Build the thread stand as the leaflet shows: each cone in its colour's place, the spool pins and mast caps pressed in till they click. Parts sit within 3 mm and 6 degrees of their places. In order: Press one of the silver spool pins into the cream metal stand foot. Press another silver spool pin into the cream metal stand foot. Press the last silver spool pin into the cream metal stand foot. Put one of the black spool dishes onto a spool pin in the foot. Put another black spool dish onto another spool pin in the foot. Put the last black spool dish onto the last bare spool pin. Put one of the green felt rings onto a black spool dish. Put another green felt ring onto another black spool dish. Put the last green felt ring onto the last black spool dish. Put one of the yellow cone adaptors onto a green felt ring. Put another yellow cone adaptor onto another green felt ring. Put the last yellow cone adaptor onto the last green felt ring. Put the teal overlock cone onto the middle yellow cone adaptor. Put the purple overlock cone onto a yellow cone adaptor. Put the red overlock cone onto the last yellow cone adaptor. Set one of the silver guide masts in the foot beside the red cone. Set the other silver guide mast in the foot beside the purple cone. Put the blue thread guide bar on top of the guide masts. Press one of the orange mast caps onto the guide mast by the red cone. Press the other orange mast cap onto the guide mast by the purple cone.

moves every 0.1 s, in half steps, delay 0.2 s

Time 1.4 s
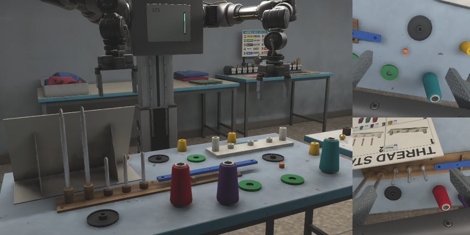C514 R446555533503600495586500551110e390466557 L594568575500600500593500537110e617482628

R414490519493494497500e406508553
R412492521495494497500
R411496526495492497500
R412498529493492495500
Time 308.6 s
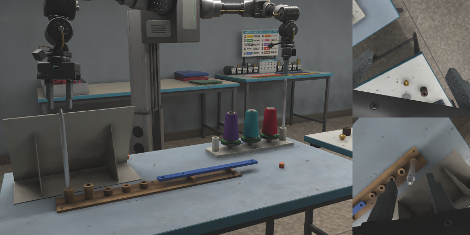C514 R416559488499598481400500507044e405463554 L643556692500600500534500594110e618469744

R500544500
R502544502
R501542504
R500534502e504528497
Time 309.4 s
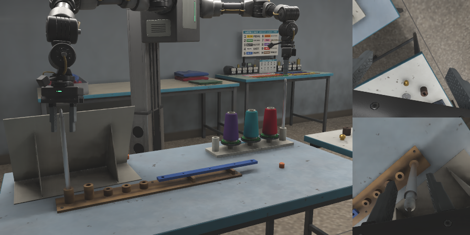C514 R417576488499598481400500507044e407473551 L643556692500600500534500594110e618469744

hold
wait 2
R500500500500500500460
R500500500500500500460
R500498500500500500460
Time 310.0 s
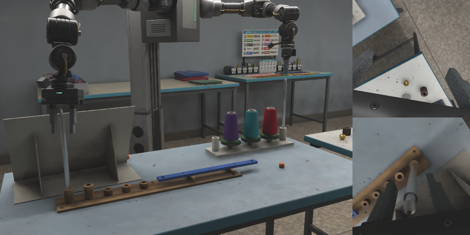C514 R417576488499598481400500507044e407473551 L643556692500600500534500594110e618469744

R500498500500500500469
hold
hold
hold
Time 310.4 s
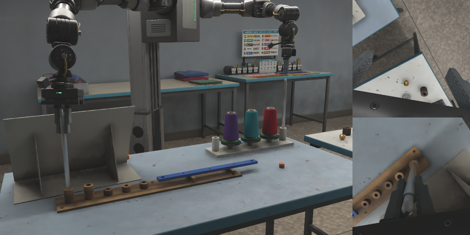C514 R417576488498598481400500507013e407473551 L643556692500600500534500594110e618469744

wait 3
R500498500
R500492500
R500488498
R500486498
R502486500
R502486500
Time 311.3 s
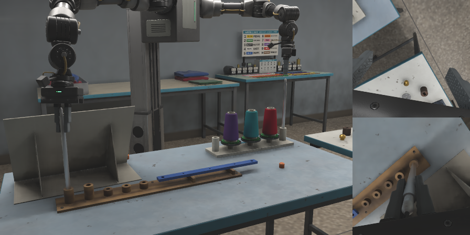C514 R417575487499598481400500507013e407472551 L643556692500600500534500594110e618469744

R500486500
R500486500
R500488500
R500488500
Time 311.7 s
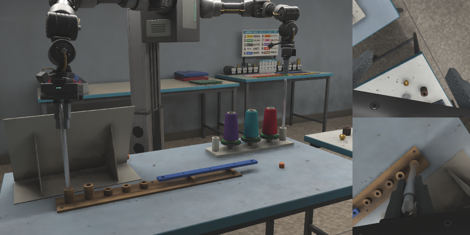C514 R417572487498598481400500507013e407470551 L643556692500600500534500594110e618469744

R500486500
R500488500
R500488500
R500488500
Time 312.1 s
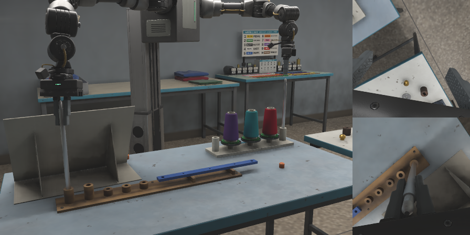C514 R417569487498598481400500507013e407468551 L643556692500600500534500594110e618469744

R500488500
R500488502
R500488502
R502486500
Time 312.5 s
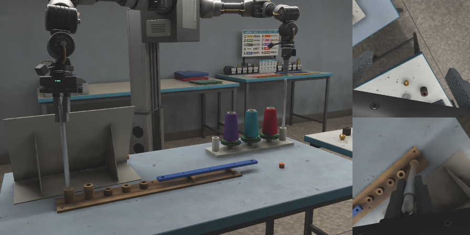C514 R417567487498598481400500507013e406467552 L643556692500600500534500594110e618469744

R502486500
R500488502
R500488502
R500486502
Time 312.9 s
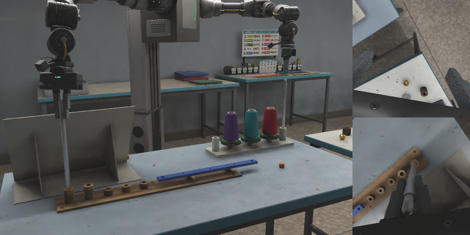C514 R417565487498598481400500507013e406465553 L643556692500600500534500594110e618469744

R500488500
R500488500
R500490500
R500494500
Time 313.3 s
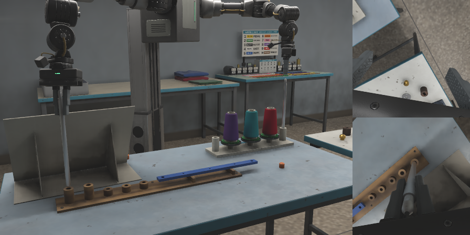C514 R417562487499598481400500507013e406464553 L643556692500600500534500594110e618469744

R500496500
hold
hold
hold
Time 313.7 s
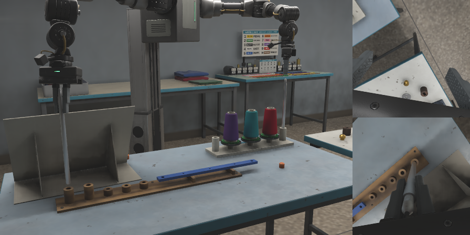C514 R417561487499598481400500507013e405463553 L643556692500600500534500594110e618469744

Re505486495
Re514466487
Re519458482
Re523458480
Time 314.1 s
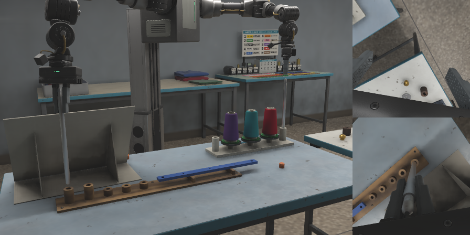C514 R417561487499598481400500507013e407460552 L642556692500600500534500594110e618469744

Re525460479
Re527464479
Re529466479
Re532468476
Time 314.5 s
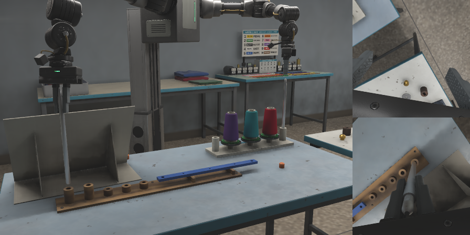C514 R417561487499598481400500507013e412451547 L643556692500600500534500594110e618469744

Re532470476
Re535474478
Re537478477
Re535482478
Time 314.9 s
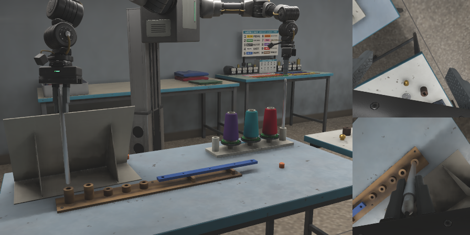C514 R417561487499598481400500507013e419445542 L643556692500600500534500594110e618469744

Re536482475
Re538486475
Re539490477
Re539494477
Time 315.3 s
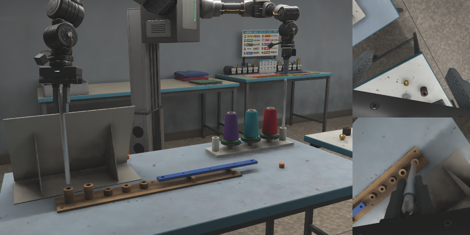C514 R417561487499598481400500507013e427441537 L643556692500600500534500594110e618469744

Re537496477
Re537498477
Re537502477
Re537504479
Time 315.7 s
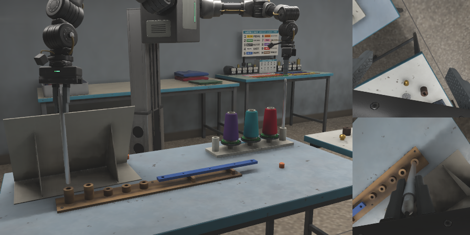C514 R417561487499598481400500507013e436440533 L643556692500600500534500594110e618469744

Re535506480
R509488505
R520476509500502500500
R548476518500504500500e519464507
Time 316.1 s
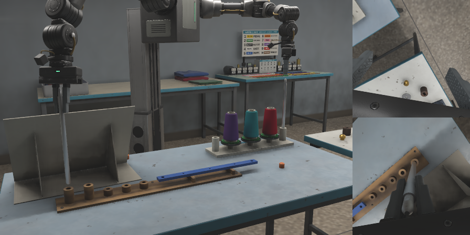C514 R419560488499598481400500507013e442439529 L643556692500600500534500594110e618469744

R576484527500506500500e527462505
R597494534500506500500
R603498535500508500500
R600502538502508500500
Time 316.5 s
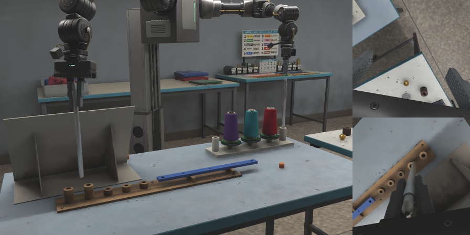C514 R433557493498598480401500511013e447431531 L642555692500600500534500594110e618469744

R596502538502506498500
R594502539500506498500
R596498538500508498500
R596498540502508500500
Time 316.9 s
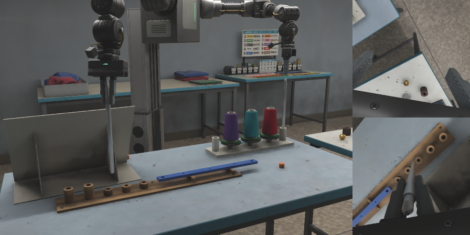C514 R454558501497598481401500516013e452428530 L643556692500600500534500594110e618469744

R597500542502506500500
R597500544500506498500
R597500546500508498500
R594498551502510500500
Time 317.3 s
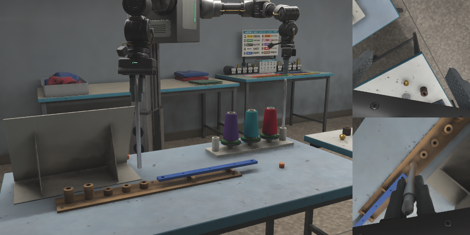C514 R475557510496598481402500521013e456430528 L643556692500600500534500594110e618469744

R592496553502514500500e543534476
R590494553500516498500e559534476
R589498556500518498500e571536478
R589500556500520498500e595528484
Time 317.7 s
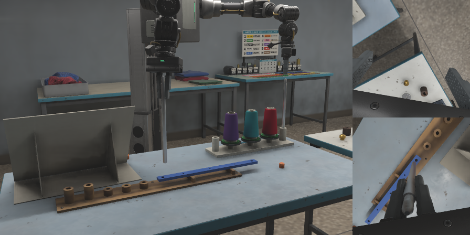C514 R495557521494598482405500531013e466437523 L642555692500600500534500594110e618469744

R590500553500520500500
R593496555502518500500
R593494559502518498500
R590490562502520498500
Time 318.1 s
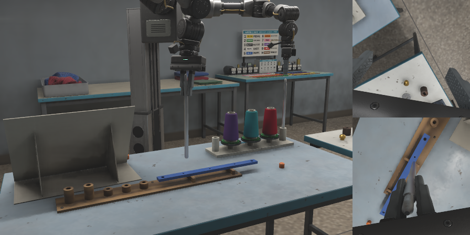C514 R513557532491598482410500544013e491439522 L643556692500600500534500594110e618469744

R586488562502520498500e612488537
R582492565502520498500e605494543
R577500568500520500500e604500551
R570500575500522500500e589512545
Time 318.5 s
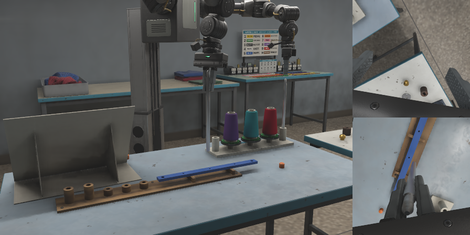C514 R532555546489598484418500557013e517436530 L643556692500600500534500594110e618469744

R561494581500524500500e571518536
R544490588502520498500e561518534
R522492571502512498500e541518523
R506494537e516512509
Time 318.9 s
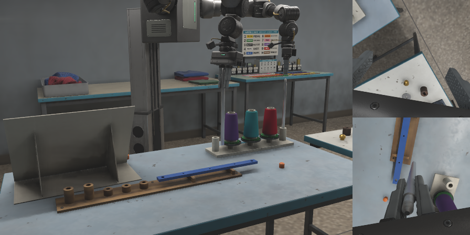C514 R546555563487598486428500570013e534439539 L643556692500600500534500594110e618469744

hold
hold
hold
R485500486
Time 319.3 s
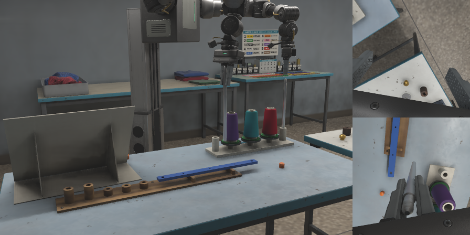C514 R546554568487598487430500571013e536441540 L643556692500600500534500594110e618469744

R471502471500498502500
R453506451500496502500
R440508435500494500500
R433508428500494500500
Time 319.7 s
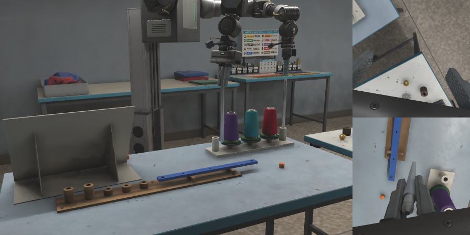C514 R541555562486598487429499570013e529441535 L643556692500600500534500594110e618469744

R433508430498494500500
R433508432498494500500e408502463
R429506431498494500500e399502467
R429504429498494500500e385512469
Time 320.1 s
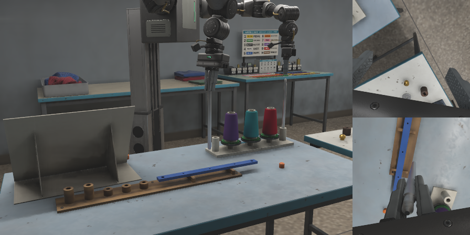C514 R524557545487598486425500566013e509443525 L643556692500600500534500594110e618469744

R433504428
R445506442500496502500
R460504458
R482502479
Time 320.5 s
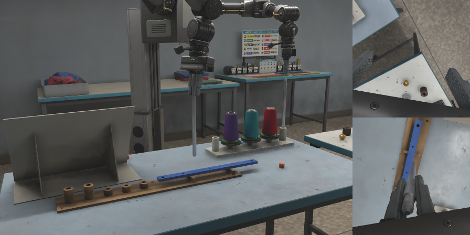C514 R511558531487598486423499563013e485447519 L642555692500600500534500594110e618469744

hold
hold
hold
hold
